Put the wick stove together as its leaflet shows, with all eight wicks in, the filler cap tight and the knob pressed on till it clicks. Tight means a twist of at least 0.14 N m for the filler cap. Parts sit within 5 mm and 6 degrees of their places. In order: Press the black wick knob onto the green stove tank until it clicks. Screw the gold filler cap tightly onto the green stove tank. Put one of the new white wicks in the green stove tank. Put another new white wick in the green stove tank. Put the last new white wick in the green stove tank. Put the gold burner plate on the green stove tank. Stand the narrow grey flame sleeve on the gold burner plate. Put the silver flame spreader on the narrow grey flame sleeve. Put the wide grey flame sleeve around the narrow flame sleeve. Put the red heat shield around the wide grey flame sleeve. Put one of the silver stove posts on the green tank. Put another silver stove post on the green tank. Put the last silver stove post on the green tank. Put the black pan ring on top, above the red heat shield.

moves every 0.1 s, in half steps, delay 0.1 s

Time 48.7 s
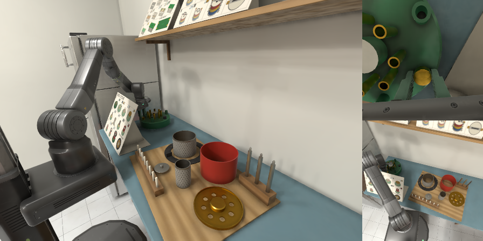C522 R425610537500600500452500412031e400487475

R501498498500502500514
R501498498500502500511
hold
hold
R499494496
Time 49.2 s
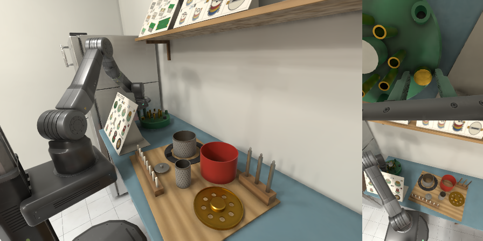C522 R425610538500600500451500413045e400487475

R499478496
R501456496500498500500
R505430491500488500500
R509414480500476500500
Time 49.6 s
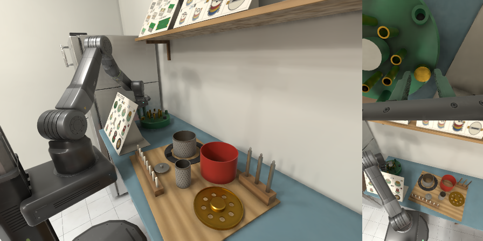C522 R425603537500600500452500412042e399482470

R518416464500468500500
R527430450500464500500
R532446441500464500500
R534458437500464500500
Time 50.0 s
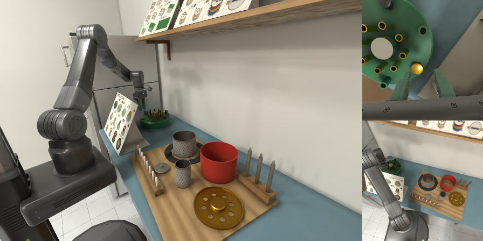C522 R430586529500600500475500403042e401471458

R534468435500464500500
R534472437500464500500
R535476438500464500500
R535478440498464499500
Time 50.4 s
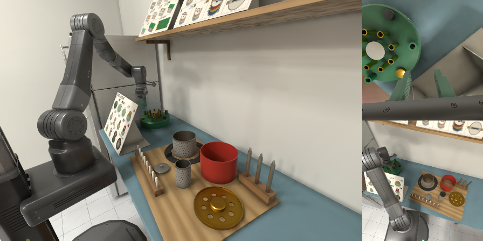C522 R437580515500600501503501400042e404464448

R532480441498462499500
R532482441500462500500
R532484443500464500500
R529484444498464499500
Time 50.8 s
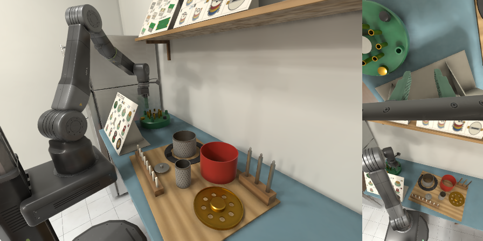C522 R445576503500600501531501405042e406460440

R529486444498464499500
R528488442500464500500
R528490442500464500500
R525490443500464500500
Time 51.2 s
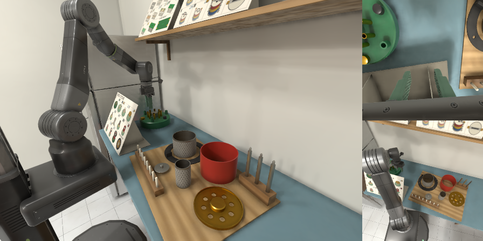C522 R451573491500600500556500417042e407457432

R525492443500464500500
R523492442501462498500
R521494442499462497500
R520494441498464499500
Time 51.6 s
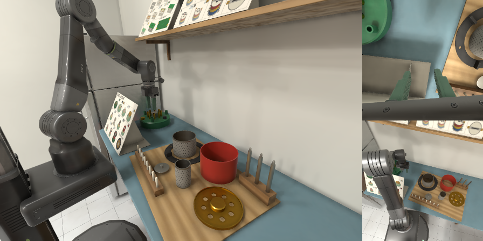C522 R457572478500600501577500437042e408454425

R518496439500464500500
R516496438500464500500
R513498437498464499500
R508502437498464499500
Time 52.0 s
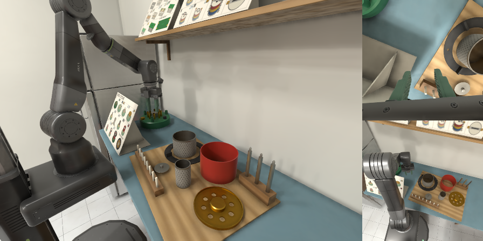C522 R461571465500600500592500460042e408452418

R503504435500464500500
R494506435500464500500
R484512435500462500500
R474516439498462499500
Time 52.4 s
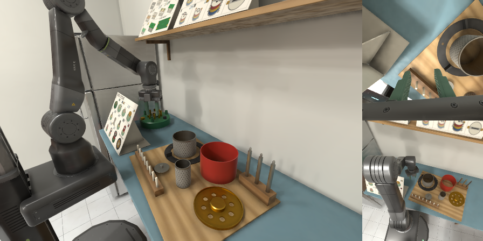C522 R461573451500600501599500487042e405450411

R464522444498464499500
R457528452500464500500
R451538458500464500500
R451548465500464500500
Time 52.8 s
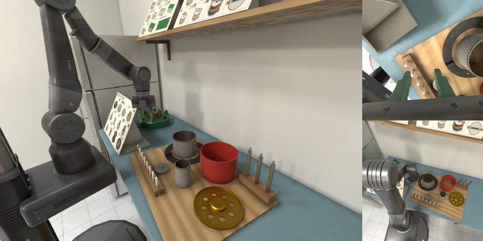C522 R453578440500600500599500515042e402449407

R454562472500464500500
R460570480500466500500
R471572486500470500500
R484564492500474500500
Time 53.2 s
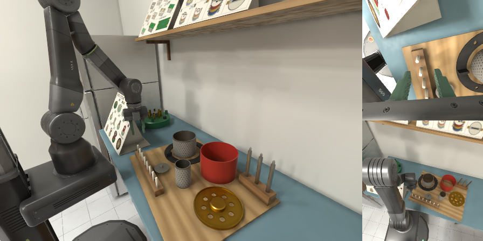C522 R443592434500600500591500541042e408452416

R492548497500482500500
R496530499500490500500
R499514497
hold
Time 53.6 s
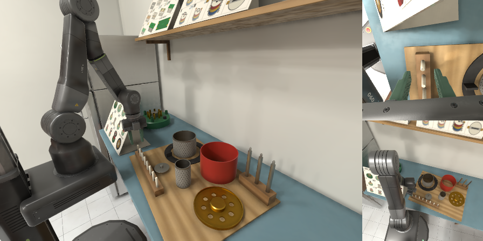C522 R442602434500600500586500552042e414455425

hold
hold
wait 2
R499500502
hold
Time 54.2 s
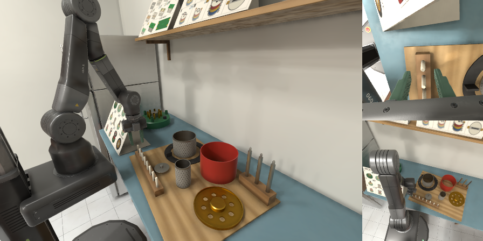C522 R442602434500600500586500551042e414456425

hold
R498502499500500500482
R497510501
R499520504
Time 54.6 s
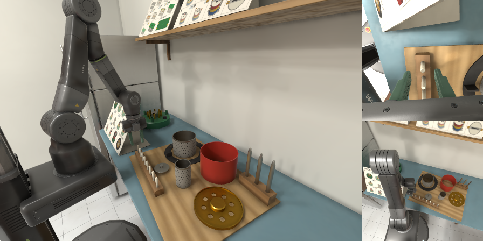C522 R441603434500600500586500552042e415456426

R499526504
R499528502
R500524500
R499518497
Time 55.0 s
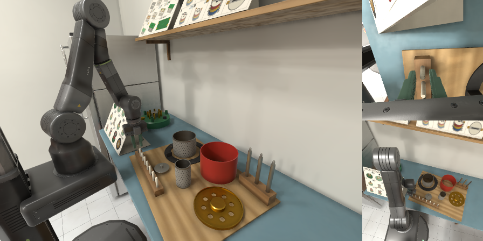C522 R441608435500600500586500552024e419459431

R499510497
hold
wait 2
R498498499500500500484
hold
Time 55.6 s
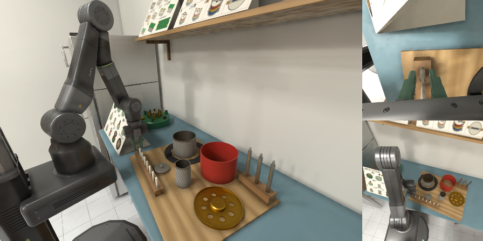C522 R441610434500600500586500551024e421461434

hold
hold
hold
hold
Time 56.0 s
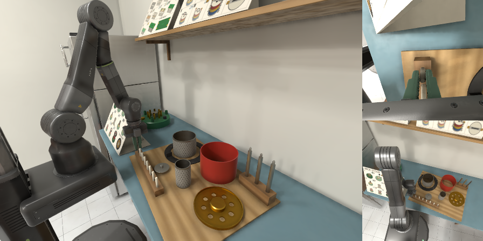C522 R441610434500600500586500551009e421461434

R501490498
R501474498501500498497
R500456500
R498442499500500500500
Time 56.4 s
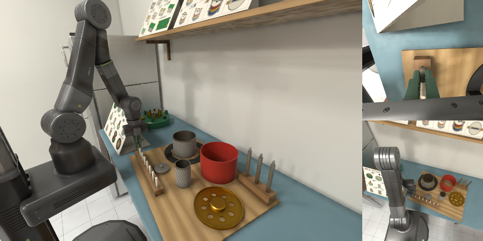C522 R441606434500600500586500551009e416457428

R507428504
R519416513
R530414525
R542418539
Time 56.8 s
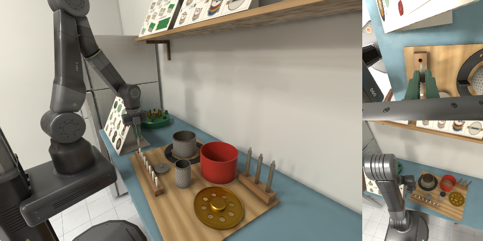C522 R444590436500600500586500551009e404450412

R551428555
R554440566
R546456578
R533468591
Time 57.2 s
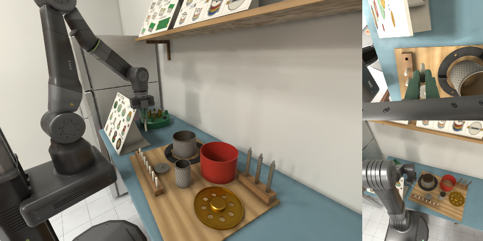C522 R455575449500600500586500551009e404450412

R517480601
R504494602
R495504604
R489508604
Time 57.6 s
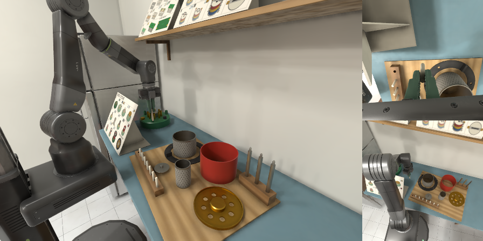C522 R458572471500600499586500551009e408454424

R487508603
R487508601
R489508602
R491508602
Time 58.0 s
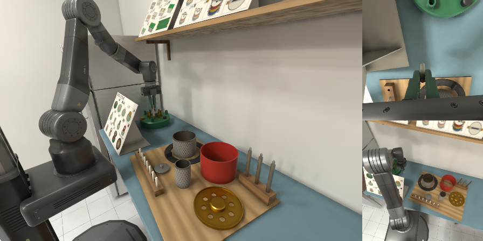C522 R455574494500600499586500551009e410460438

R489508602
R489508602
R487506601
R485506601
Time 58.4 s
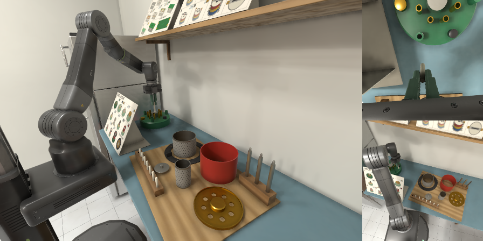C522 R454575514500600499586500551009e411467449

R484508600
R482508599
R477508600
R476510597
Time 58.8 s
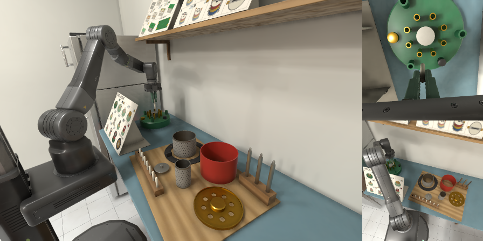C522 R450577537500600499586500551009e411478464

R477514589
R482516574
R486516554
R492516531
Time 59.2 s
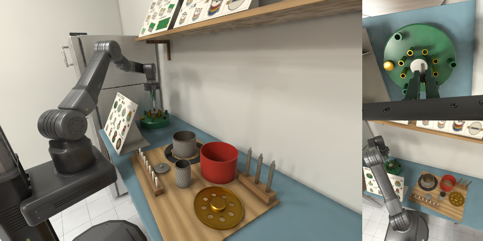C522 R445581557500600499586500551009e409492477

R494512513
R497504501
hold
hold
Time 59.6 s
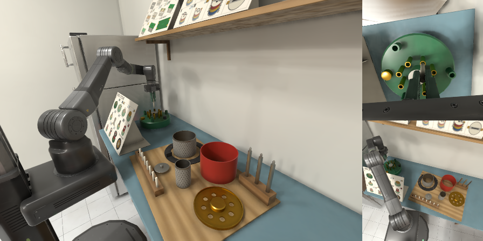C522 R444583562500600500586500551009e409497480

R501498498
R501500498
R501506496
R501514496
R501518496
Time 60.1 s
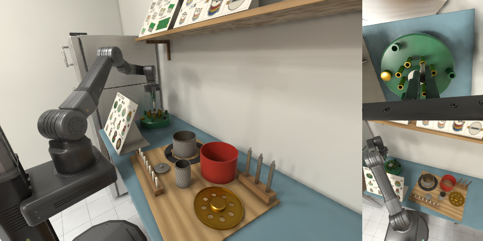C522 R444585562500600500586500551009e409498481

R501518498
R499524497
R499534497
R501538498
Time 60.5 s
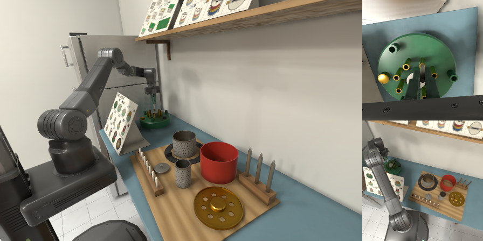C522 R444590562500600500586500551009e409500482

R501536498
R501526498
R499516497
R499506497
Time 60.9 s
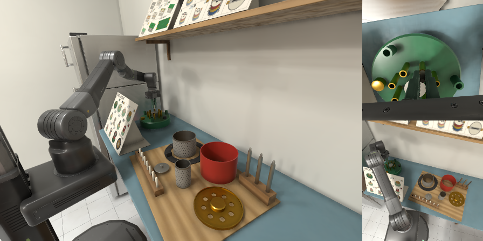C522 R444597562500600500586500551009e409503484

hold
R501502498
hold
R501498498
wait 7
R501498498500500500515
hold
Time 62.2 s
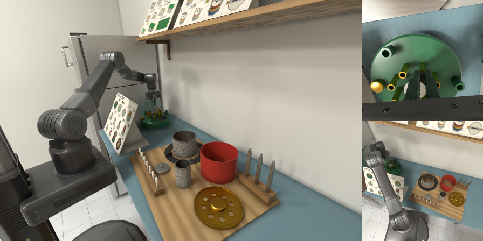C522 R444598562500600500586500551009e409503484

hold
hold
hold
R499486496
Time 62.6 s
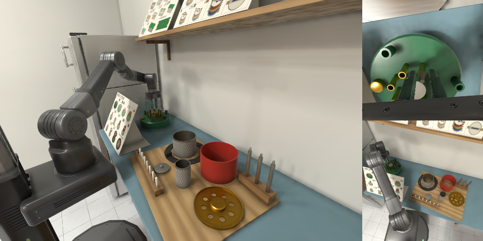C522 R444598562500600500586500551024e410503484

R499470496
R502458488
R506456477
R512456451
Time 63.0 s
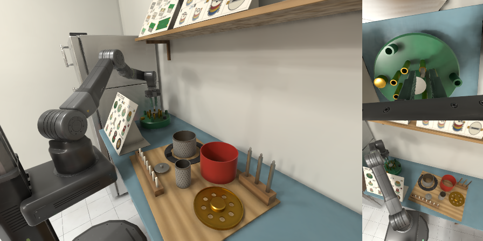C522 R444591561500600500586500551024e409498481

R518458422
R522462402500502500500
R524466396500506500500
R522470396500510500500
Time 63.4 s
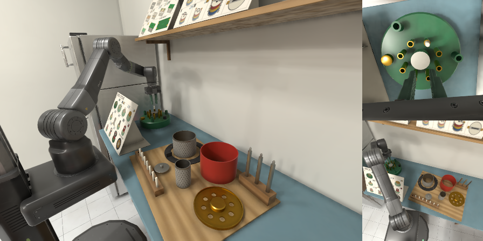C522 R448584546500600500586500551024e410485471

R521474393500514500500
R517476392500516500500
R515476391498518499500
R515478391498520499500
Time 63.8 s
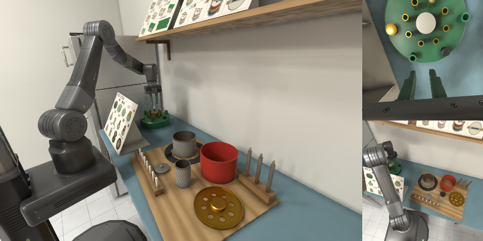C522 R453578520500600501591500541024e411468451

R513480391500522500500
R511484390500524500500
R509486389498524499500
R509488389498524499500
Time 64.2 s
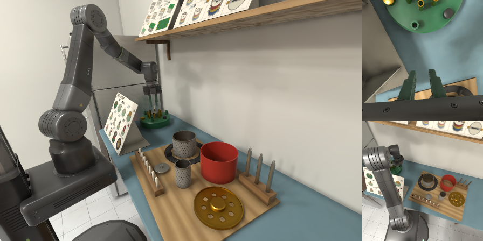C522 R456574499500600501596500527024e410461439

R509490389500524500500
R508494389500524500500
R505496390497522501500
R501498391497522501500
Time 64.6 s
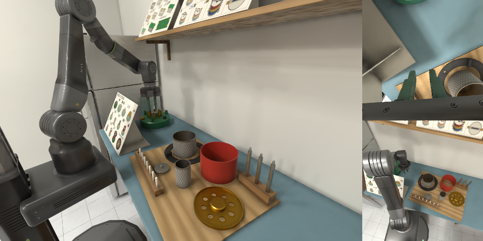C522 R458573475500600501600500508024e408454424

R497502389498522499500
R490508389498522499500
R481514392498520499500
R472526400500518500500
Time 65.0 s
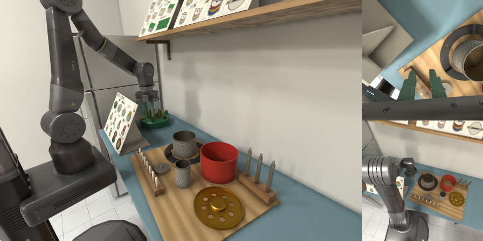C522 R457573451500600500600500491024e404450411

R465540408500518500500
R465558423498514499500
R466576438498510499500
R473584460498506499500
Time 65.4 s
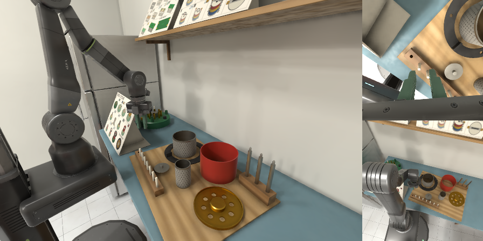C522 R450582431500600500598500479024e402449406

R484580478
R492562491
R497542497
R499522497
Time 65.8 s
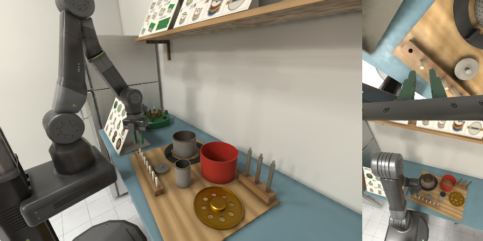C522 R446600425500600500597500476024e417455420

hold
R498500499
hold
hold
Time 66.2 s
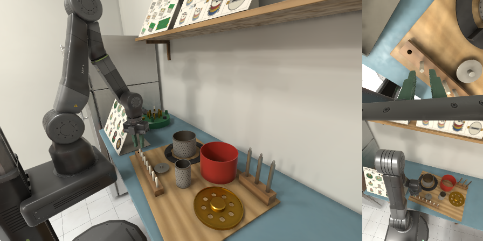C522 R446602425500600500597500476024e418455421

R500506500
R499516502
R499524502
R499528502
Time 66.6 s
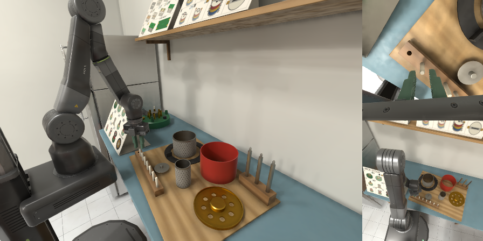C522 R446605425500600499597500476024e421458424

R498526499
R498520499502502501500
R500512500
R500504500500500500500
